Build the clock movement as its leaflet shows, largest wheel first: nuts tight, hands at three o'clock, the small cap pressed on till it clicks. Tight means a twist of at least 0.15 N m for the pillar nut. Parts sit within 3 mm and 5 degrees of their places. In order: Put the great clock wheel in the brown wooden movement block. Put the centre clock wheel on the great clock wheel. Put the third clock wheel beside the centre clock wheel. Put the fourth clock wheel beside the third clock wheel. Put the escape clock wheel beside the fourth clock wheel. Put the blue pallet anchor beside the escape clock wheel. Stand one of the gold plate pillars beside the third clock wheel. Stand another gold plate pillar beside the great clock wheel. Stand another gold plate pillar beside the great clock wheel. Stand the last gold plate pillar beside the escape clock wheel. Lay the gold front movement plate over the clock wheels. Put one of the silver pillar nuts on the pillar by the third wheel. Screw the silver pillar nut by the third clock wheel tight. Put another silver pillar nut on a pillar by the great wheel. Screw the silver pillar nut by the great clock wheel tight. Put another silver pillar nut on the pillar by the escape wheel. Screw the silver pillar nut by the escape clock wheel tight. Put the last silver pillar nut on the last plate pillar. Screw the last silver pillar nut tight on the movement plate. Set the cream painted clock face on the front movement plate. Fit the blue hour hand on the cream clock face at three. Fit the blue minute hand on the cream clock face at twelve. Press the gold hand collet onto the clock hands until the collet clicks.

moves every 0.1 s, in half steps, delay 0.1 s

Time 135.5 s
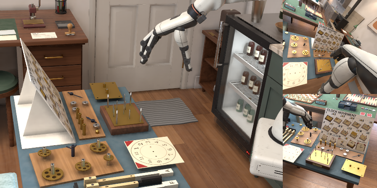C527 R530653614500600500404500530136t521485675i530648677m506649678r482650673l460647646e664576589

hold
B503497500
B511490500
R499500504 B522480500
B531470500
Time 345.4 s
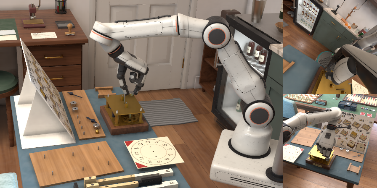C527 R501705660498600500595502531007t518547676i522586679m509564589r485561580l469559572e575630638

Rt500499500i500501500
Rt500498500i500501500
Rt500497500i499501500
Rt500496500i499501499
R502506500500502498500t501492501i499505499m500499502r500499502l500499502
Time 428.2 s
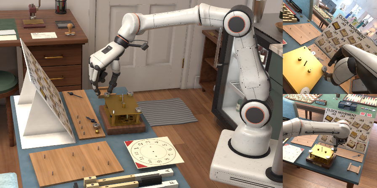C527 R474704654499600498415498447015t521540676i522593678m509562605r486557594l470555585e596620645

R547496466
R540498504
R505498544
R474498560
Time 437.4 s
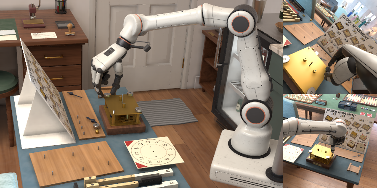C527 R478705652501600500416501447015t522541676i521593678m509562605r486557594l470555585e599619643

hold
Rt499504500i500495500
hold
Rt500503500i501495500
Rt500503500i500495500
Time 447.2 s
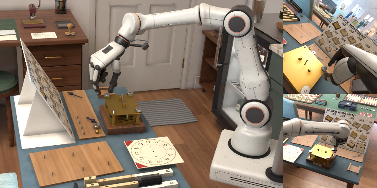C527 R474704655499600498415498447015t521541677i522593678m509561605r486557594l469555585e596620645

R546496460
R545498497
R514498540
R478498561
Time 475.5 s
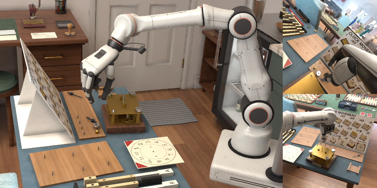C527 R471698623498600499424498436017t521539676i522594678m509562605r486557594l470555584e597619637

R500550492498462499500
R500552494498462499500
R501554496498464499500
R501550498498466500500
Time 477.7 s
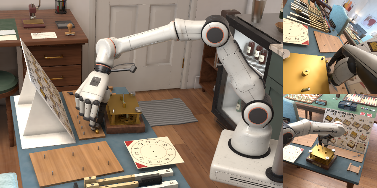C527 R470724622499600497465497406016t521540676i522592678m509562605r486557594l470555584e576630642

R502500500t500504500i500494500
Rt500505500i501494500
Ri501493500
Rt500503499i500496499
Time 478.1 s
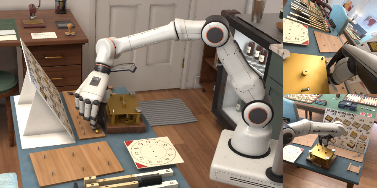C527 R470724622499600497465497406011t521542677i522586679m509562606r486557594l470555584e575630642

Rt501506498i501493497m500500497r500501497l501500498
Rt501510497i501491496m500499495r500500496l501501496
Rr500500496
Rm500500495r500500496l501501496
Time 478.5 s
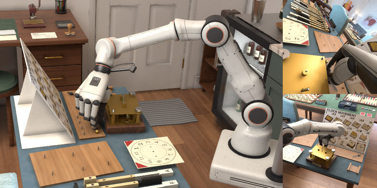C527 R470724622499600497465497406009t521542676i522584678m509562602r486557591l470556581e575630642

Ri501492498m500500495r500500496l501501497
Rr500500496l501501497
Rm500500496r500501496l500501497
Rt501510498m500500496r500501496l500501497
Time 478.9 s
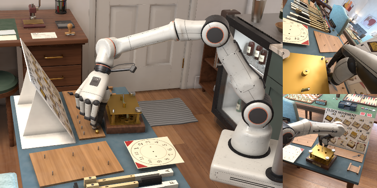C527 R470724622499600497465497406009t521543676i522584678m509562597r486557586l470557577e575630642

hold
Rm500500496r499501496l500501497
hold
R502498500m500501497r499501497l500501498
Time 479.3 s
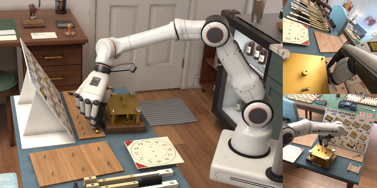C527 R470724622499600497465497406009t521543676i522585678m510562592r486558582l470559574e575630642

R502496500m500501497r500502498
R502490501
R502484501
R502480501
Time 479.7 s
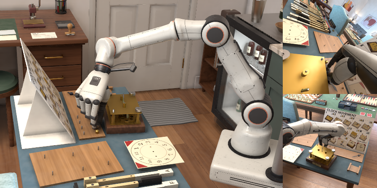C527 R470723622499600497465497406009t522543676i522585678m510563589r486560580l469559572e576630642

R502480500
R502486500
hold
R502498501
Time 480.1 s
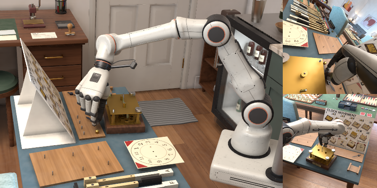C527 R470720622499600497465497406009t522543676i522585678m510563589r486560579l469559572e577629642

hold
R502496501
R502488501500496500500
R502474501500490500500
R504458501500480500500
R508446500500470500500
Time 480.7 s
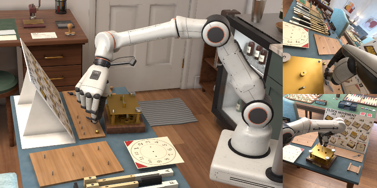C527 R470716622499600497470497405009t522543677i522585678m510563589r486560579l469559572e576630642

R512440499500466498500
R518442500500464498500
R529446499500464498500
R536454497500466498500
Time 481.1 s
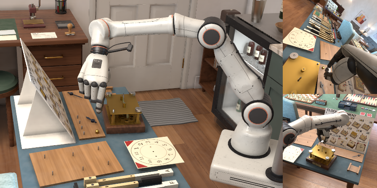C527 R474704622499600497496497400009t522543676i522585678m510563589r486560579l469559572e573632642

R536470495500474498500
R530488497501484496500
R518496498501492496500
hold
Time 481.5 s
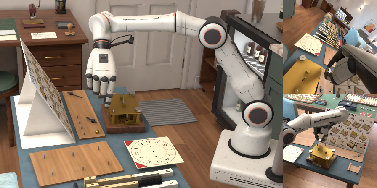C527 R480699621500600497513497401009t522543676i522585678m510563589r486560579l469559572e573632641

hold
hold
hold
R517500502
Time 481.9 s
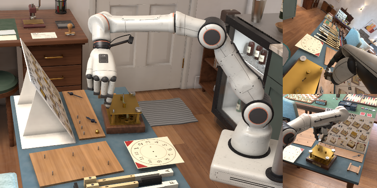C527 R480699621501600497513497401009t522543676i522585678m510563589r486560579l469559572e573632641

R532504502
R533502502
R525502500
R515504500
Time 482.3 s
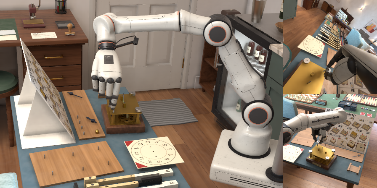C527 R485700621501600497513497401009t522543676i522585678m510563589r486560579l469559572e577629641

R506506500
R502506501
R502504501
R502504501
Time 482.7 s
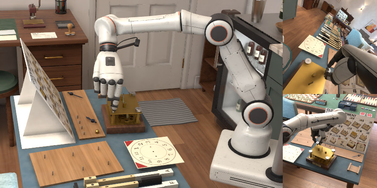C527 R486701621501600497513497401009t522543676i522585678m510563589r486560579l469559572e578628641

R502506501
hold
hold
hold
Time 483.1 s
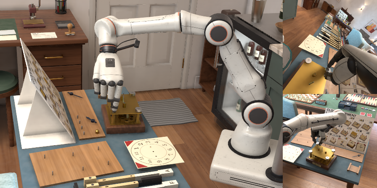C527 R486703621501600497513497401009t522543676i522585678m510563589r486560579l469559572e578628641

R502502501
R502504501
R502506500
R502504500500504500500
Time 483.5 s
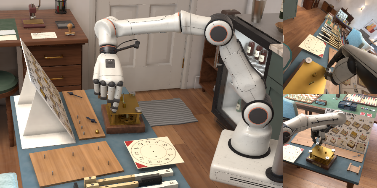C527 R486703621501600497513497401009t522543676i522585678m510563589r486560579l469559572e578628641

R502500501500522500500
R502498501500542500500
R502496501500552502500
R502496501500554502500
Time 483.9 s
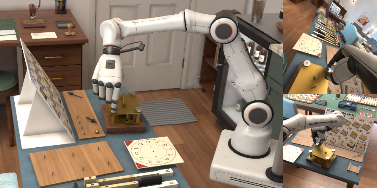C527 R486704621501600497492497400009t522544676i522585678m510563589r486560579l469559572e582626641

R502496501499556504500
R502496501499552504500
R503496503501532504500
hold
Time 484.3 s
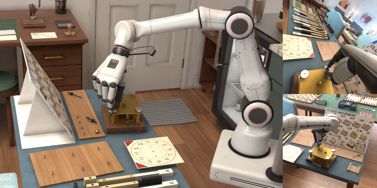C527 R486704621500600497458497409009t522544676i522585678m510563589r486560579l469559572e595620639

hold
R502496501
Rt500507498i501492498m500501500r500501500
Rt500502499i500497499
Rt500499500i500501500m500499500r500499500
Rt500499500i500501500m500499500r500499500
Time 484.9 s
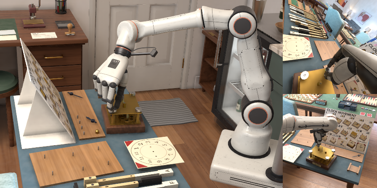C527 R486704621499600497454497411010t522543676i522586679m510564589r486560580l469559572e598619638

Rt500498500i500502500
Rt500497500i500502500
Rt500496500i499504499
Rt500498500
Rt500501500i499504500m500499506r500498503l500500503
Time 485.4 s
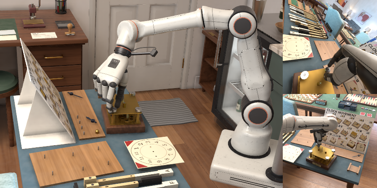C527 R486704621499600497454497411016t521539676i522590678m510563589r486559580l469559573e598619638

Ri500502500r500498509l500499505
Rt500501500m499499512r500499507l502496506
Ri500499500r500499505l501497507
R502496501500494500500m499500505r500500503l500500504
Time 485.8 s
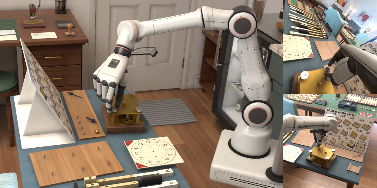C527 R486704621499600497454497411015t521541676i521593678m509561598r486557587l470557578e598619638

R502496501500466500500m500500503r499500503l500500504
R501500504500436500500m500500503r499500503
R501504504500422498500r500500503
R501502504499426496500m500501503r500500503l500499502
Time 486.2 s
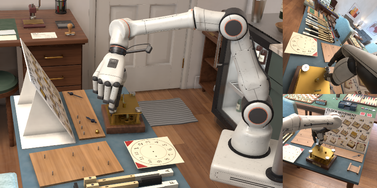C527 R486704621499600498484497401015t521541676i521593678m509561603r486557591l470556583e590622640

R500500502499452496500
hold
hold
Rl501500500
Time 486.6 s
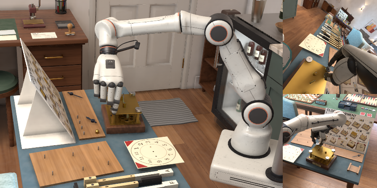C527 R486704621500600497513497401015t521541676i521593678m509561605r486557593l469555585e578628641

R500500498
R486498487500500500500
R480498478502500501500
R517498487
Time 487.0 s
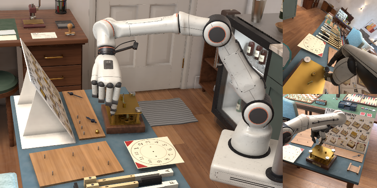C527 R484704619501600497513497401015t521541676i521593678m509561605r486557593l470555585e577629641

R559498506
R550496527t502503500
R512496538t502505500
R463500526t501501500
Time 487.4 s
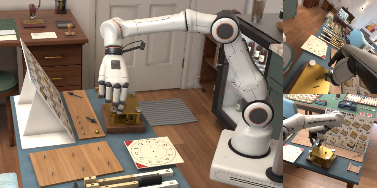C527 R491704622500600498513498401016t521540677i521593678m509561605r486557593l470555585e583625640

R438500499
R455500476t500499500
R494500467i500496499
R542496477
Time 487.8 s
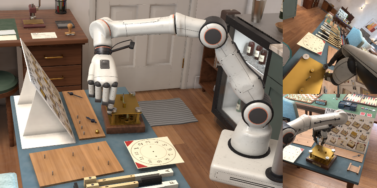C527 R482705620501600498513498401015t522541677i521593678m509562605r486557593l470555585e574631641

R569496503i500499500
R552496528
R509496537t502504499
R463500526
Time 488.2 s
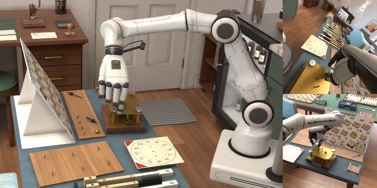C527 R491704622500600498513498401016t521540677i522592678m509562605r486557594l470555585e583625640

R438500499
R453500477
R494500467i500496499
R542496477t500499500i500499499
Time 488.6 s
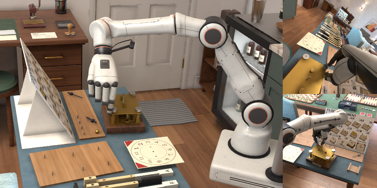C527 R482705620501600498513498401015t521541676i522592679m509562605r486557594l470555585e574631641

R569496503
R550496527t503502500i500501500
R511498536t502504500
R463500526t500501500
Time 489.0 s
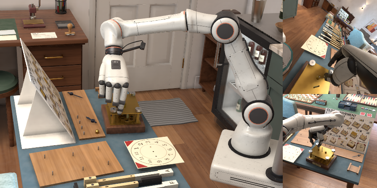C527 R491704622499600498513498401015t521540676i522592678m509562605r486557594l470555585e583625640

R438500499
R455500476
R494500467i499496499
R540496478
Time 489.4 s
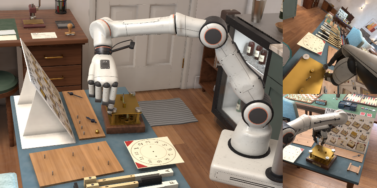C527 R482705620501600498513498401016t521541676i522593678m509562605r486557594l470555585e574631641

R567496504i500499500
R550496527t503502500
R511496536t503504500
R463500524t501501500
